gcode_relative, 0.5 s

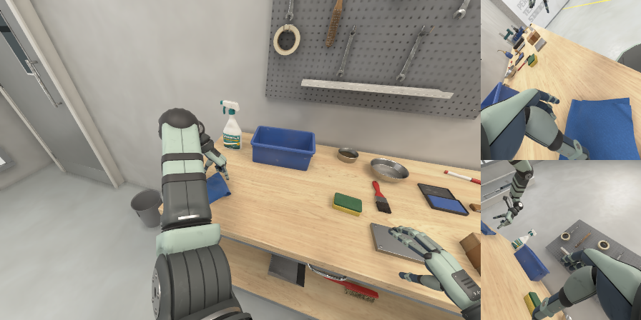R 503 109 164, 14 75 -64, 11 64 76, 81, tips 13 -10 103, 18 89 104, 3 90 105, -11 90 102. L 245 628 84, -14 3 -99, -78 61 13, 61, tips 12 11 103, 12 -89 104, 5 -36 62, -8 -34 55. Camera 92 81 583, 35 72 -60, 90 -43 0

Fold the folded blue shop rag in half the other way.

T2 G91 G1 X-8.7 Y-18.8 Z-0.7 A-0.1 B-4.6 C-20.0 S60.8
